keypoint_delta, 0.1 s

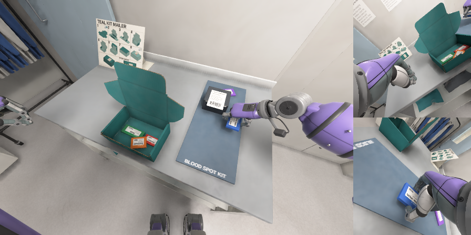R 254 473 313, 9 98 19, -90 0 44, 33, tips 16 14 114, 15 79 116, 6 45 63, -10 43 56. L -467 328 217, 8 98 16, -44 18 -88, 0, tips 14 -46 123, 21 -51 124, 5 -47 123, -10 -43 56. Base. Head 0 54. Camera 1362, 0 81 58, 100 0 0

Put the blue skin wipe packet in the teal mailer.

R485493489487500507513500493t500508499i501493499m500500500r500499500 L500500500t507464477i498517492m499515490r500501500 B500500500 E501500
